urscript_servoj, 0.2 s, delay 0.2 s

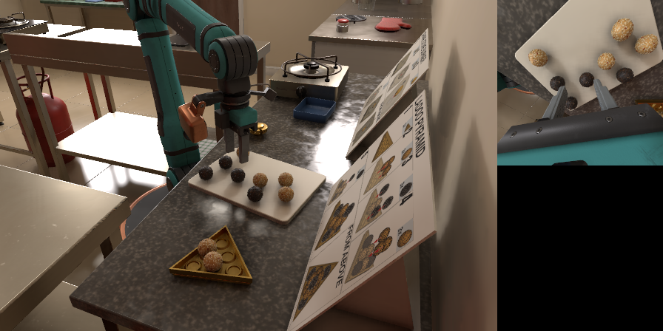R joints -17 -25 125 0 80 88, 389 99 84, 0 0 -100, 94 33 0, 51. Camera 1147 -57 528, -82 20 -53, 25 97 -2
servoj([-0.2942, -0.4302, 2.1767, -0.0040, 1.3901, 1.5274])
rq_move(138)

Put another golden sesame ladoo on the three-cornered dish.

servoj([-0.4739, -0.5420, 2.2626, 0.0042, 1.4184, 1.9073])
